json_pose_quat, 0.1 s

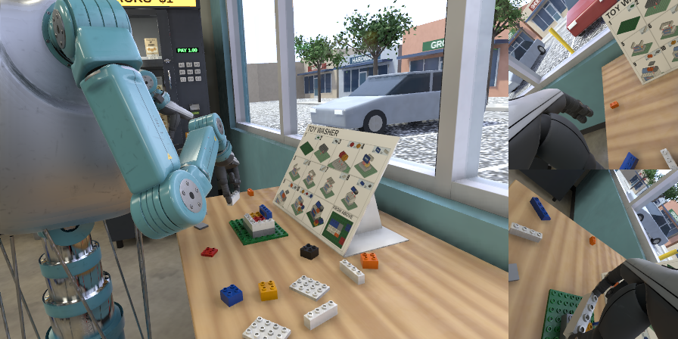R 393 -134 112, 8 -12 -99, 84 54 0, 38, tips 16 10 124, 15 83 125, 6 45 63. L 396 103 242, 0 0 -100, -100 0 0, 96, tips 15 12 123, 21 -106 124, 4 -106 125. Base. Camera -122 -809 385, 65 73 -24, 74 -67 -7
{"right": {"position": [0.393, -0.134, 0.112], "rotation": [0.066, 0.479, 0.875, -0.034], "gripper": 0.038, "thumb": [0.016, 0.010, 0.124], "index": [0.015, 0.083, 0.125], "middle": [0.006, 0.045, 0.063]}, "left": {"position": [0.396, 0.103, 0.242], "rotation": [0.000, -0.707, 0.707, 0.000], "gripper": 0.096, "thumb": [0.015, 0.012, 0.123], "index": [0.021, -0.106, 0.124], "middle": [0.004, -0.106, 0.125]}, "base": [0.000, 0.000, 0.000]}

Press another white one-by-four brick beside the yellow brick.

{"right": {"position": [0.416, -0.138, 0.114], "rotation": [0.064, 0.609, 0.789, -0.045], "gripper": 0.023, "thumb": [0.018, 0.038, 0.120], "index": [0.018, 0.056, 0.120]}, "left": {"position": [0.396, 0.104, 0.243]}}
